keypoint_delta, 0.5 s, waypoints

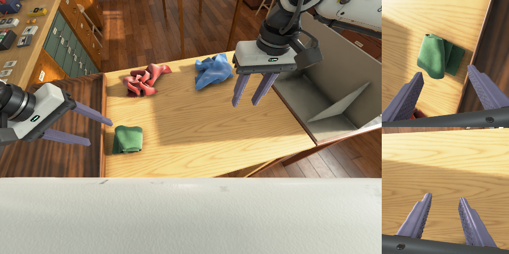R 161 333 283, 0 100 0, -100 0 -8, 49. L -288 391 209, 29 94 18, -75 33 -56, 81. Base. Head 0 60. Camera 511, 0 87 50, 100 0 0

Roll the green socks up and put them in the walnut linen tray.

R500500500 L534495512477499456458516534 B500500500
